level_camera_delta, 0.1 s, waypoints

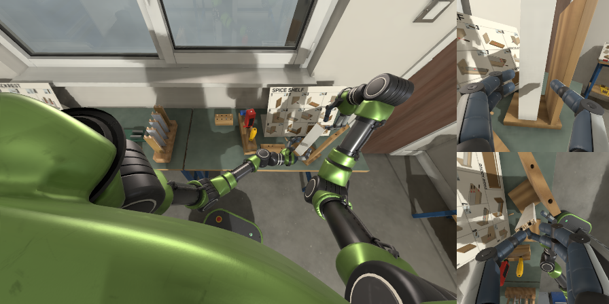R 424 512 414, 0 100 0, 12 0 -99, 20, tips 0 -19 146, 12 18 147, -12 18 146. L 391 687 405, 81 -2 58, 58 0 -81, 57, tips 0 37 145, 12 -37 146, -12 -37 146. Base. Camera 831, 0 88 47, 100 0 0

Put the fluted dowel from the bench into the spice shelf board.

R500495500500500500501t500500500i500500500m500500500 L483501488500500500501t500500500i500500500m500501500 B500500500
